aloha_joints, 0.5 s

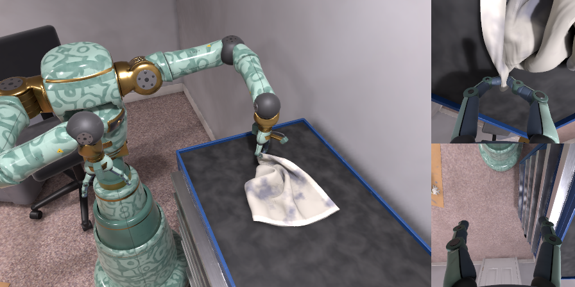R joints 90 16 -67 101 90 -112 -6, 358 9 1089, 0 0 -100, 0 100 0, 83, tips 0 -50 96, 0 49 97. L joints 17 99 -22 101 -83 79 -49, 304 436 999, 0 0 -100, 55 -83 0, 1, tips 0 7 94, 0 -5 94. Torso joints 412. Camera 904 80 1646, -71 25 -66, 35 94 -2
[0.289, 1.731, -0.388, 1.754, -1.449, 1.387, -0.859, 0.01, 0.000, 0.007, 0.094, 0.000, -0.005, 0.094, 1.563, 0.287, -1.174, 1.761, 1.575, -1.954, -0.110, 1.00, 0.000, -0.050, 0.096, 0.000, 0.049, 0.097, 0.412]

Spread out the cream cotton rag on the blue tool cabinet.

[0.273, 1.538, -0.203, 1.969, -1.597, 1.589, -0.220, 0.00, 0.000, -0.017, 0.074, 0.000, 0.028, 0.062, 1.563, 0.286, -1.174, 1.761, 1.574, -1.954, -0.110, 1.00, 0.000, -0.049, 0.096, 0.000, 0.049, 0.097, 0.412]
